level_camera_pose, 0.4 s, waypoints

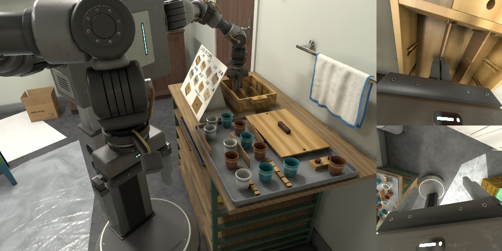R -108 359 347, 0 100 0, -70 0 -72, 110. L 237 669 1440, 0 100 0, 97 0 25, 2. Base. Camera 718, -3 53 85, 100 7 0
R473590337500600500430500428110 L559667610500600500597500525002 B500500500

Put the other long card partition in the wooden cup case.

L559667610500600500597500525017
